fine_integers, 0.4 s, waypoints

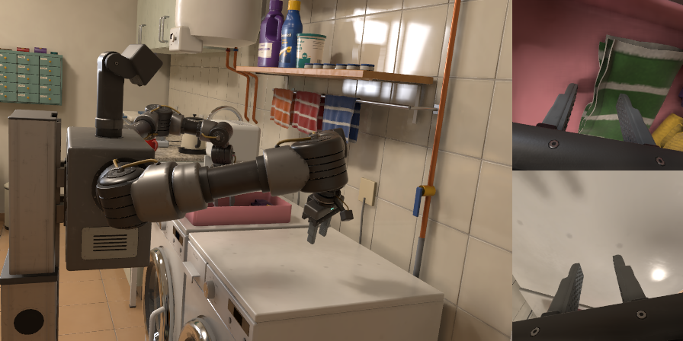R 590 -97 974, 12 39 -91, -88 -38 -28, 39. L 520 515 882, 10 0 -99, 99 2 10, 50. Base. Camera -50 -1242 1375, 36 92 -18, 93 -35 8
58973,-9747,97425,-23144,14482,1500,3895,51977,51453,88167,21436,21924,1138,5003,0,0,0

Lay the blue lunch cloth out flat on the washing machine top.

58937,-9800,97724,-23223,14504,1361,3895,51379,51329,98318,21250,21752,1430,5003,-1,0,1
